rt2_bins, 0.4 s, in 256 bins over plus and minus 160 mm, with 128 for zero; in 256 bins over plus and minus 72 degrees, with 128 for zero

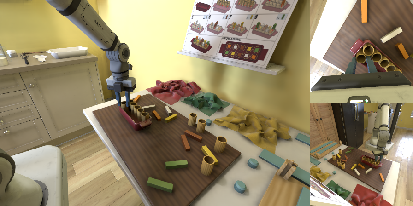R 443 242 72, 0 0 -100, 77 -64 0, 30. Camera 285 -316 404, 43 75 -51, 87 -50 1

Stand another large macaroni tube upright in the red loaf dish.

0 128 128 127 128 128 128 151
